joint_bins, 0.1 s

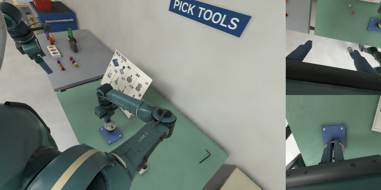R joints 77 20 -95 96 -103 82 8, 424 -32 101, -1 0 -100, 93 -36 -1, 7. L joints 117 63 -88 122 98 -98 -155, 404 254 379, 30 2 -95, -54 -82 -19, 110. Torso joints 495. Base. Camera 29 -320 747, 71 20 -68, 37 -92 11

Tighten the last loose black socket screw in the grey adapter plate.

125 129 131 128 126 130 172 0 128 128 128 128 128 128 128 255 128 128 128 128
